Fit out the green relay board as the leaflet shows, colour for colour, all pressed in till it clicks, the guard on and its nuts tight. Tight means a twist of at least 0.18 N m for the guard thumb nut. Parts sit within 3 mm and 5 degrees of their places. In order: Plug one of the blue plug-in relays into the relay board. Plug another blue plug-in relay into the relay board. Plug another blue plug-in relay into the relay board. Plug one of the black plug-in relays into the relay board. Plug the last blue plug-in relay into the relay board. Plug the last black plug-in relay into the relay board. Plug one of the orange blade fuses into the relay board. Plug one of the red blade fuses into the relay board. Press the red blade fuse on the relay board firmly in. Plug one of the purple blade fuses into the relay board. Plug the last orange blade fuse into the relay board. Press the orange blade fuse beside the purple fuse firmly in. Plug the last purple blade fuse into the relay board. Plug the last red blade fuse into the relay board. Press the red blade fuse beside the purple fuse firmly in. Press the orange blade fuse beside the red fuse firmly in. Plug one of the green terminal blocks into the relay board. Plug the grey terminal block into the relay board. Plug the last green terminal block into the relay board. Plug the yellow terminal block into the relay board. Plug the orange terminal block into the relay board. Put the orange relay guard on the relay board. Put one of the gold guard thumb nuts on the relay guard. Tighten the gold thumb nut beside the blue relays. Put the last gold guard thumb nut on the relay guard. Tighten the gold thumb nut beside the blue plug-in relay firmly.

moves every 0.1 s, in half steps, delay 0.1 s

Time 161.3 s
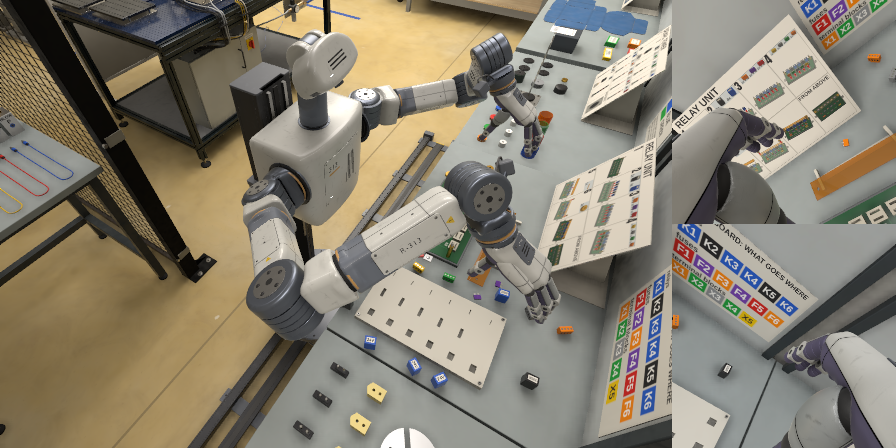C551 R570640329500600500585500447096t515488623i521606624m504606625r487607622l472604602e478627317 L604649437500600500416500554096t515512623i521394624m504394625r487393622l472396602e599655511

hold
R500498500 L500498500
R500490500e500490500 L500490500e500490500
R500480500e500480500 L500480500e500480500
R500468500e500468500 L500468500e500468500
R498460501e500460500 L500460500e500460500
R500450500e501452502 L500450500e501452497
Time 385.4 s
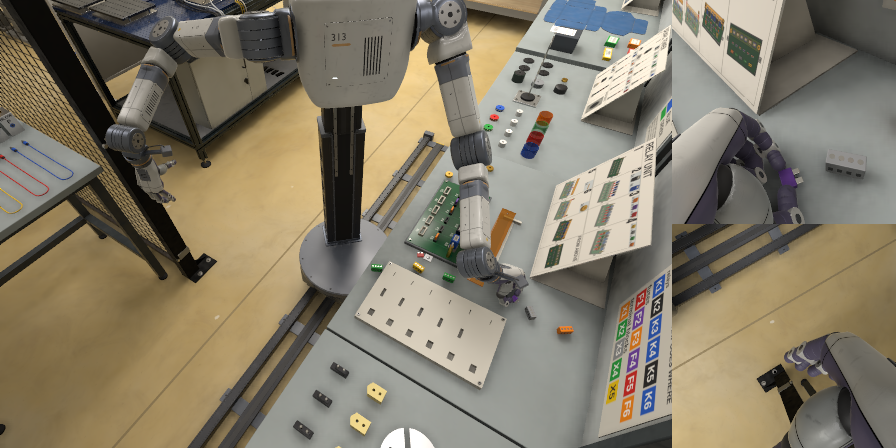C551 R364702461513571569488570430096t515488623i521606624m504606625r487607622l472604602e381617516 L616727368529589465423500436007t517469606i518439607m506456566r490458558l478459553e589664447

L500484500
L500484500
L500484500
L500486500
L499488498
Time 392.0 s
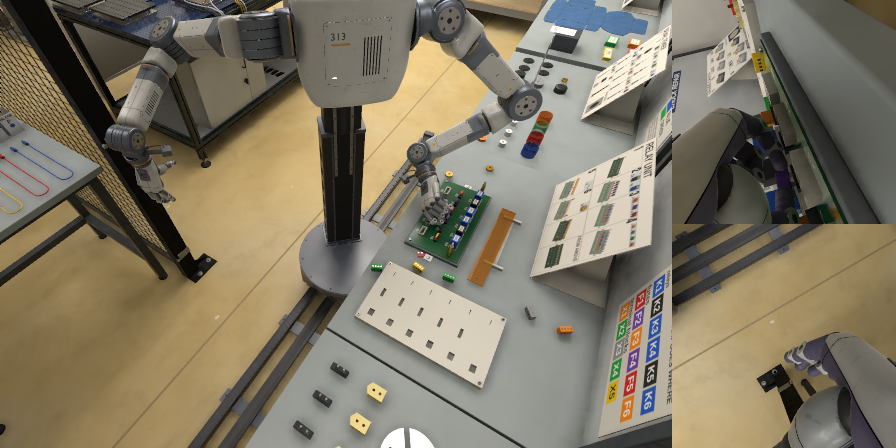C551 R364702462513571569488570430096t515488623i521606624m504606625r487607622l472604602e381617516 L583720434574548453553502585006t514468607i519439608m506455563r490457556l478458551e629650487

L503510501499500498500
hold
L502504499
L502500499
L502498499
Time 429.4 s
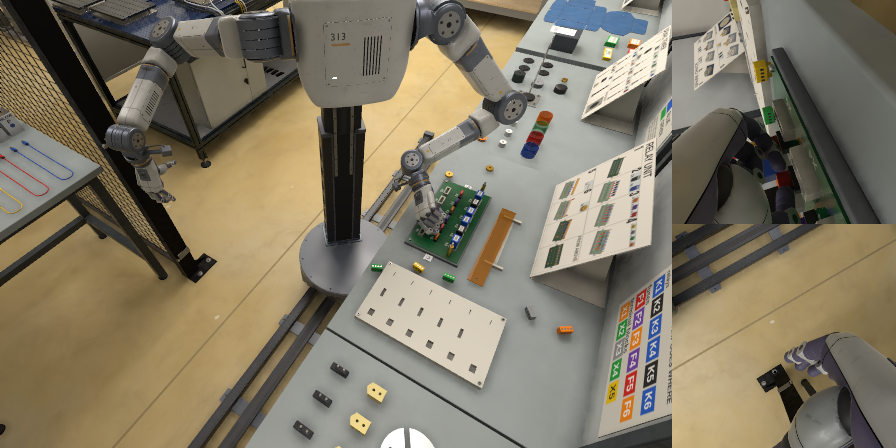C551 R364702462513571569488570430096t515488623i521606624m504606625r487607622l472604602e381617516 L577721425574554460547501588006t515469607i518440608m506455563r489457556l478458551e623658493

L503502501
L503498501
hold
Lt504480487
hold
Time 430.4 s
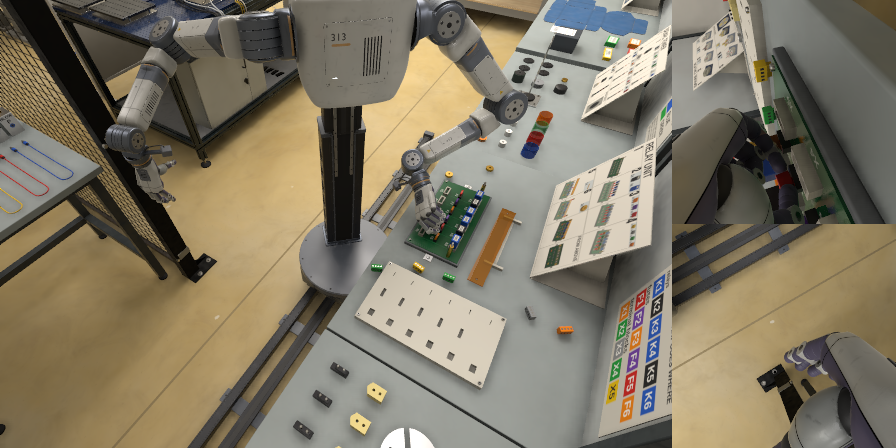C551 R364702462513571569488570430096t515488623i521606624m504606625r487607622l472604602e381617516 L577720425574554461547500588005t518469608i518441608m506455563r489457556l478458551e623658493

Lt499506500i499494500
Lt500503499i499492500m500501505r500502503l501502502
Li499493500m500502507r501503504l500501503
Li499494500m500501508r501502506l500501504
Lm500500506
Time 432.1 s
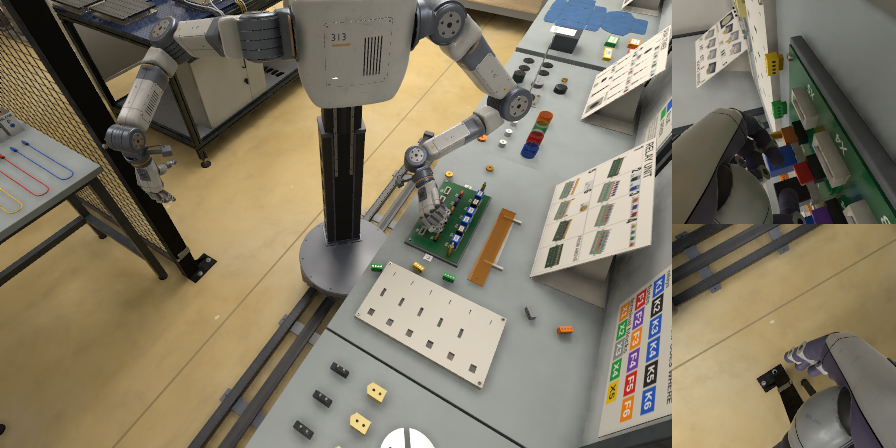C551 R364702461513571569488570430096t515488623i521606624m504606625r487607622l472604602e381617516 L579716424574554461547500589010t517471607i518435608m506456574r490460566l479461560e625656493

L501500502499500498500i500506500
Lt500498500i500506500
Lt500498500i501506500
Lt500497500i501506500
Lt500497500i501506499
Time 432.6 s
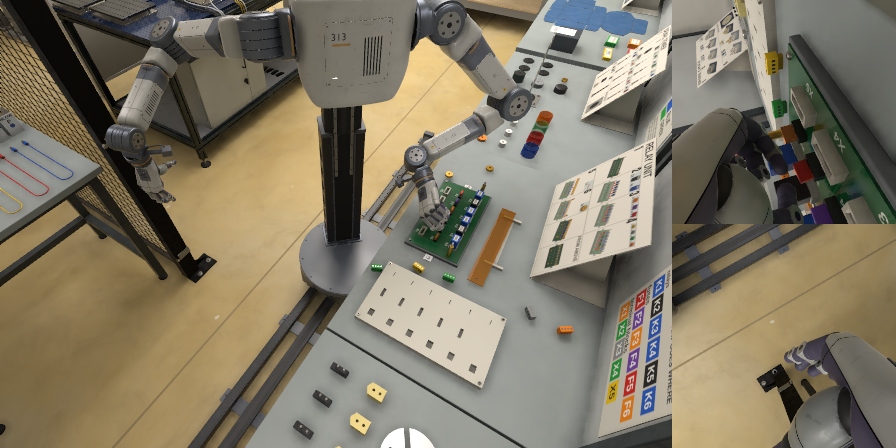C551 R364702462513571569488570430096t515488623i521606624m504606625r487607622l472604602e381617516 L579716425575554461547500589002t517467607i519444609m506456574r490460566l479461560e625656493

Lt500496500
L501502502
L502504503t500496500
L502506503t500496500
L502508503t500496500
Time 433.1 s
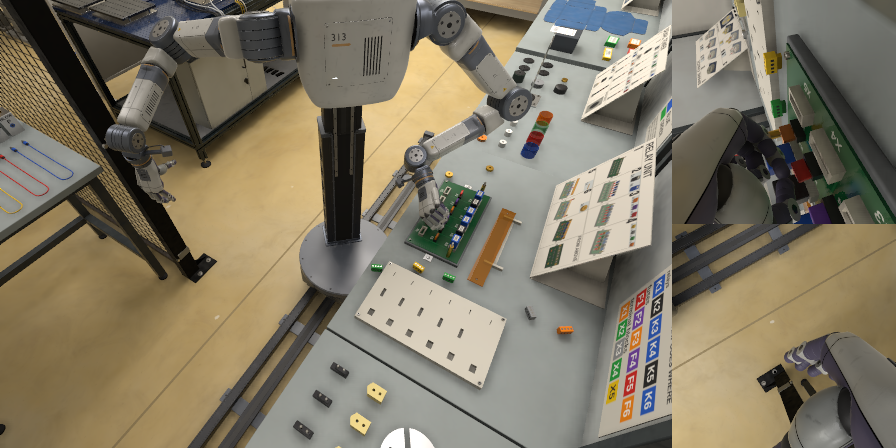C551 R364702462513571569488570430096t515488623i521606624m504606625r487607622l472604602e381617516 L579716425575554461547500589000t517462607i519449608m506456574r490460566l479461560e625656493

L501510502t500500499
L500512500t501495496i501506497m500500499r500500499l500499499
L500514500t502488492i502512493m500500497r500500497l500500498
Lt503481488i504517488m500500497l501500497
Lt503481487i504517487m500500497r500500497l501499497
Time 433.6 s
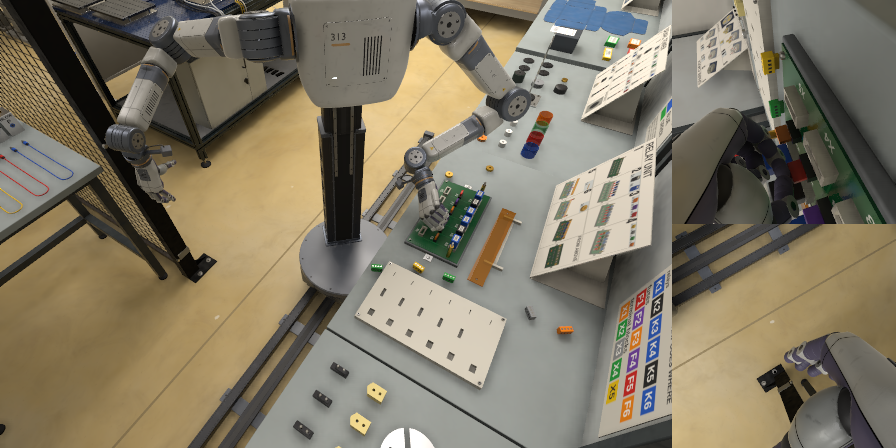C551 R364702462513571569488570430096t515488623i521606624m504606625r487607622l472604602e381617516 L579717425575553460546501589000t518460606i520450607m506456572r491460564l479461558e625656493

L500506504t503481487m500500497r500500497l501499497
L499500503t503481487m500500497r500500497
L501494502m500500497r500500497l500500498
L501488502m500500497r499500497l500500498
Lm500500497l500500498
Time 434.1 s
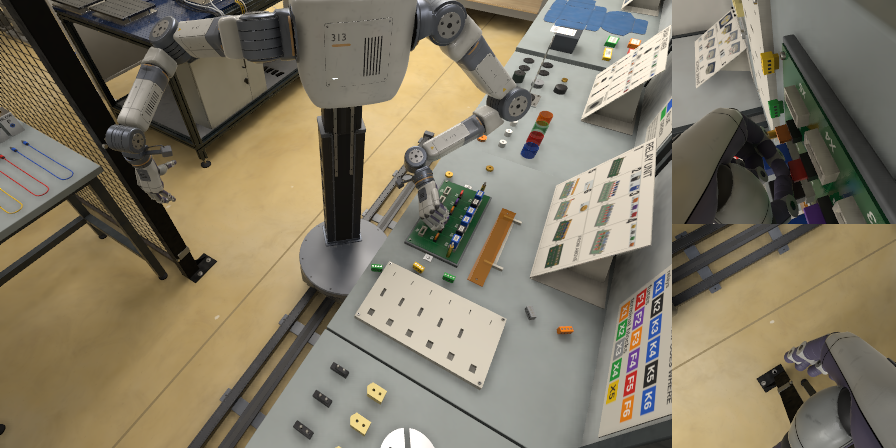C551 R364702461513571569488570430096t515488623i521606624m504606625r487607622l472604602e381617516 L579717425575554461547500589000t517459606i519450607m506456568r491460560l479460554e625656494

Lm500500497r500499498l500499498
Lm500500497
Lm500499498r500499499l500499499
Lr499499499l500499499
L499498498m500499499r499499499
L497496495r500499499
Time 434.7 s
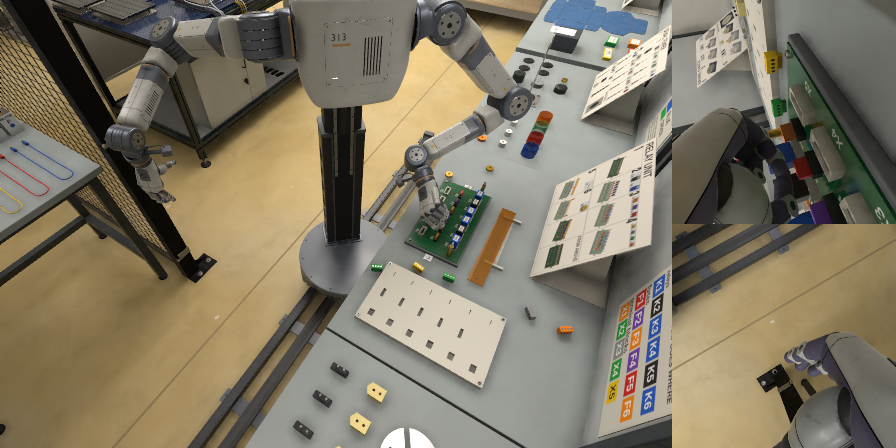C551 R364702462513571569488570430096t515488623i521606624m504606625r487607622l472604602e381617516 L579716425575554461547500589000t517459606i519450607m506455563r490459557l478458551e625655494

L491496484r500498499
L483498470e489512476
L478500460
L475500459
L479502466500502500500
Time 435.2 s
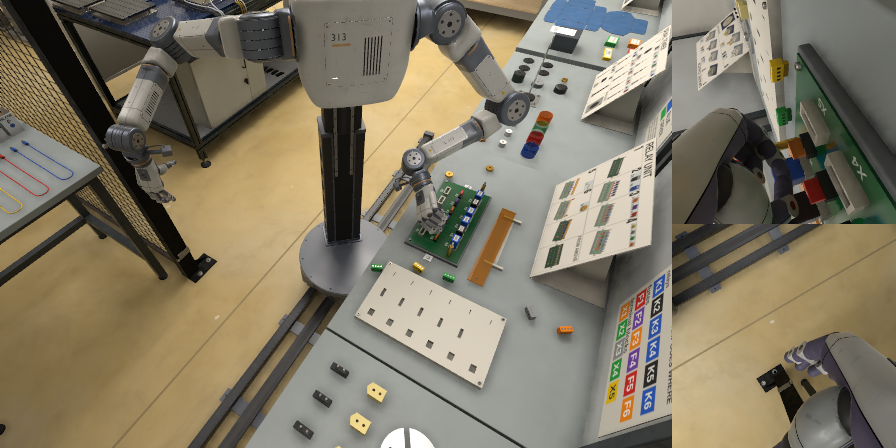C551 R364702461513571569488570430096t515488623i521606624m504606625r487607622l472604602e381617516 L576715419575553461546500589000t517459606i519450607m506455562r490457556l478458551e623658490

L487506480
L495508491
L499510498
L500512500
L498514501
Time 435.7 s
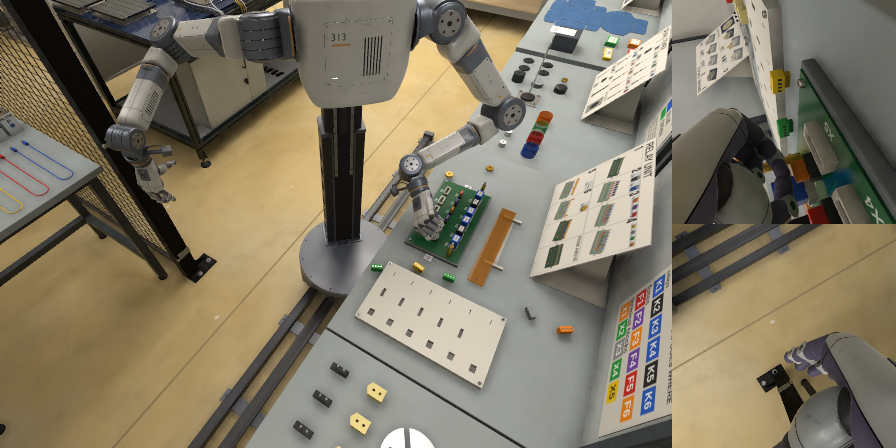C551 R364702462513571569488570430096t515488623i521606624m504606625r487607622l472604602e381617516 L574717415575553460547500588000t517459606i519450607m506455562r490457556l478458551e620660487

L500512500
hold
L498508501
L498502501
L498496501
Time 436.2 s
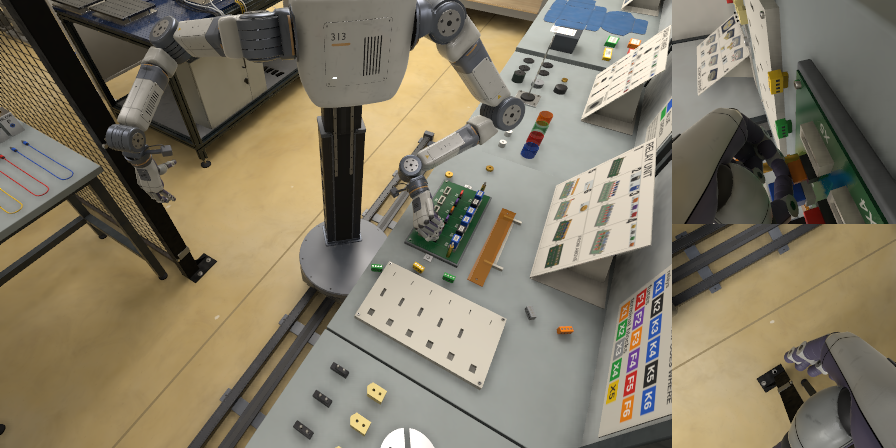C551 R364702462513571569488570430096t515488623i521606624m504606625r487607622l472604602e381617516 L574717415574553460547500588000t517459606i519450607m506455562r490457556l478458551e620660487

L500488500
L500486500
hold
hold
hold
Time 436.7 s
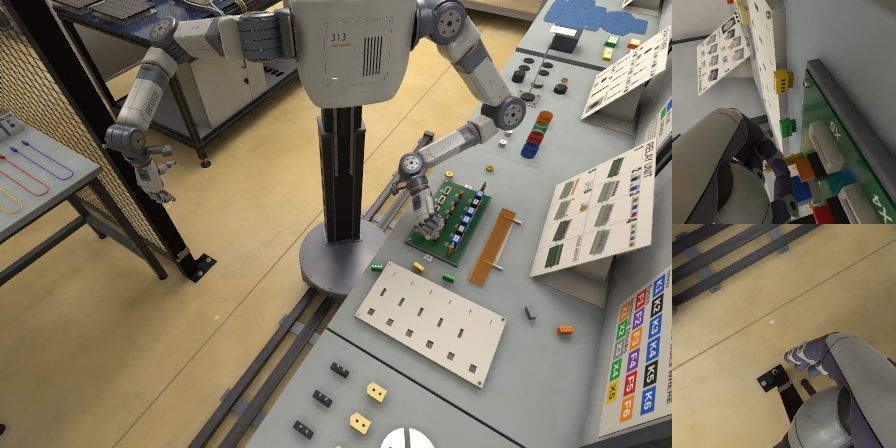C551 R364702462513571569488570430096t515488623i521606624m504606625r487607622l472604602e381617516 L574715415574554460547500588000t517459606i519450607m506455562r490457556l478458551e621660487

L500492500
L497482499501498502500t503486491i503512491m500500502r500501502l500501501
L484474493505496509500t501496497i501501498m500502507r500502506l500501503
L471474484509494516500t500503500i499493500m500501510r500503507l501503506
L444480469514488529500t500504501i499493501r500502507l501502507e472520463
L423488456519482542500t500504501m500500505
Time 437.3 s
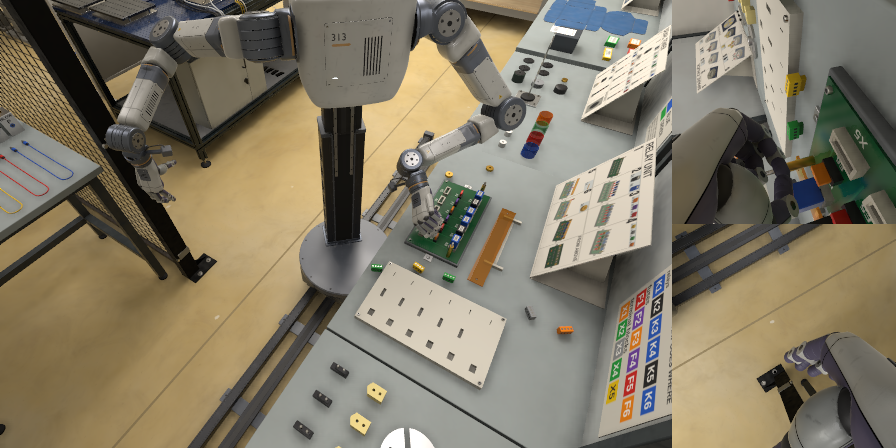C551 R364702462513571569488570430096t515488623i521606624m504606625r487607622l472604602e381617516 L571711414572559463545500589000t517460605i520447607m507457569r490459561l478460554e620660486

L406490447523478554500
L400492444524476560500r500500501
L394492442521476562500
L394494442517476564500e430528457
L399496446514476563500e435522465
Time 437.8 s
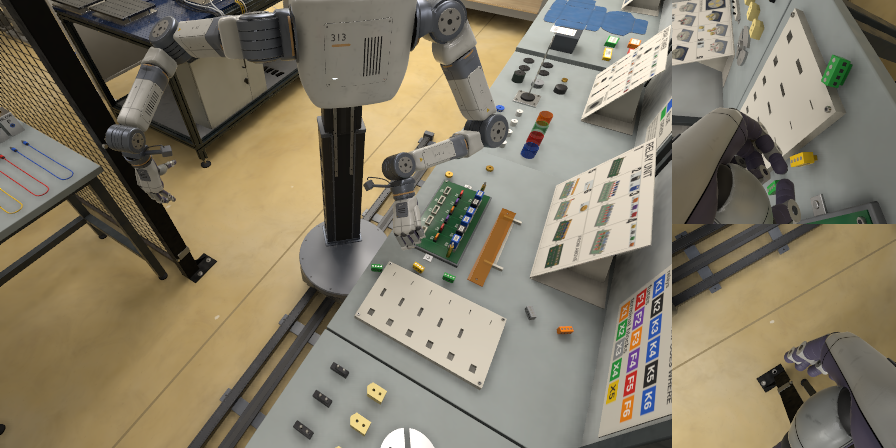C551 R364702461513571569488570430096t515488623i521606624m504606625r487607622l472604602e381617516 L548710403544589487528500596000t517464606i519443608m507457574r490460565l479461559e605669474

L410500449512478558500e441520476
L429514459507482546500e453518490
L449524471502488533500
L473526485501494518500
L491522496
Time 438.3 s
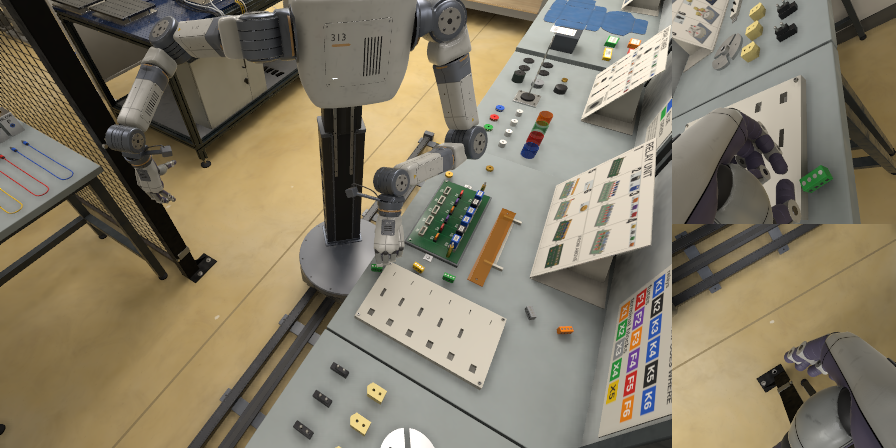C551 R364702461513571569488570430096t515488623i521606624m504606625r487607622l472604602e381617516 L526713392503600500512499599000t517464606i519443608m507457574r490460566l479461559e592674469

L500514500
hold
hold
hold
Lt500501501i499498502
Lt500508508i497489511
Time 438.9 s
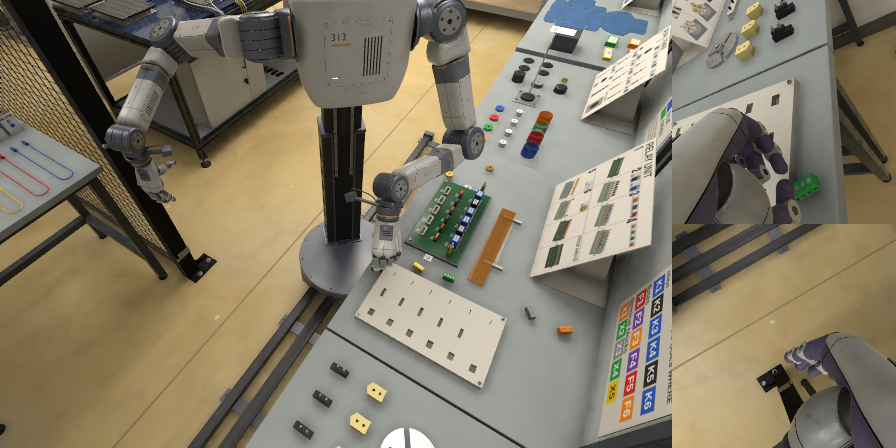C551 R364702462513571569488570430096t515488623i521606624m504606625r487607622l472604602e381617516 L524716391500600500511500599000t517464606i519443608m507457574r490460566l479461559e591674470

Lt500523517i496471517
Lt501536516i496460512
Lt500536508i500467504
Lt498525500i501484499
Lt497513498i501493499
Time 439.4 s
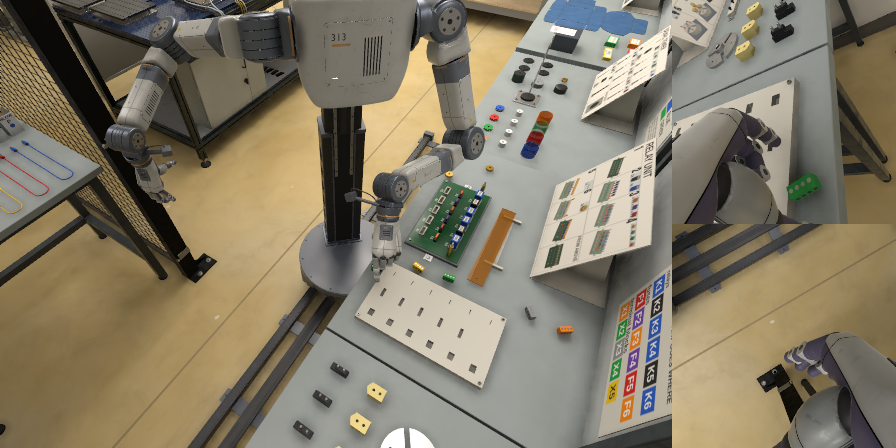C551 R364702462513571569488570430096t515488623i521606624m504606625r487607622l472604602e381617516 L524716391500600500511500599062t518504625i514398625m507457574r490460566l479461559e591674470

hold
hold
hold
L498502501t500488501i500511501
L498504501i500512501
L498510501499500503500t500486501i500513501
